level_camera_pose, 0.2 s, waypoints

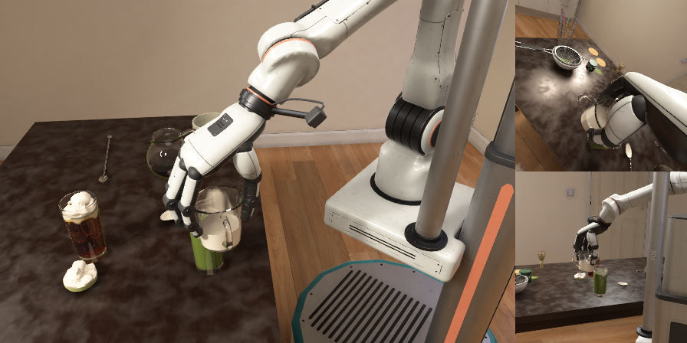R -69 467 574, -2 100 -3, -90 -3 -43, 72, tips 24 19 177, 30 111 178, 6 114 178, -18 106 172, -39 109 155. Camera 671, -1 54 84, 100 1 0
R483617394498600497410497457072t500500500i500500500m500500500r500500500l500500500

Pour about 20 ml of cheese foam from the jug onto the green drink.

R482615396502599488413496451057t498540492i499478497m500485497r501495499
